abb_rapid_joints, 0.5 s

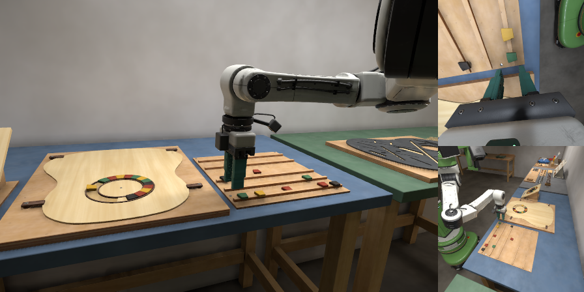R joints 60 79 -101 140 73 -91 -4, 698 15 46, 1 1 -100, -100 8 -1, 34. Torso joints 425. Base. Camera 167 315 295, 87 -42 -27, -43 -90 4
MoveAbsJ [59.8,78.7,-101.5,139.8,73.5,-91.0,-4.4], vmax, fine, tool0;
g_MoveTo 34.3;
Set_torso [425.1];
Set_base [0.0,0.0,0.0];

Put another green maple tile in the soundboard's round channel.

MoveAbsJ [63.1,78.1,-103.9,140.5,71.7,-90.4,-6.6], vmax, fine, tool0;
Set_base [0.0,-0.1,0.0];
